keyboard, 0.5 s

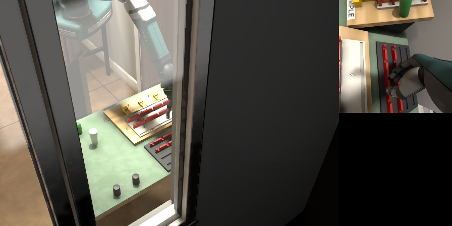R 25 1178 1313, -37 92 -9, 91 35 -22, 21, tips 15 29 124, 24 65 125, 6 65 125. Base. Camera 1257, 1 66 75, 100 -1 0

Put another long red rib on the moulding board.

> d27 f6 s32 i2 e32 l21
